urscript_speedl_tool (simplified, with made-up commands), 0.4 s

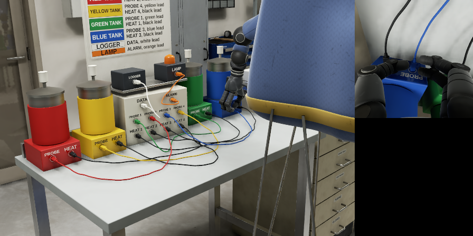R 244 530 1909, -11 98 19, -67 7 -74, 20, tips 0 -22 159, 15 20 160, -15 20 160. Base. Camera 575, -1 28 96, 100 3 0

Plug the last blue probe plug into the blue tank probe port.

speedl(in_tool([0.013, 0.002, -0.037, 0.00, 0.00, 0.00]), a=5)
rq_move(223)
set_thumb([0.000, 0.000, 0.000])
set_index([0.000, 0.000, 0.000])
set_middle([0.000, 0.000, 0.000])
set_base([0.000, 0.000, 0.000])
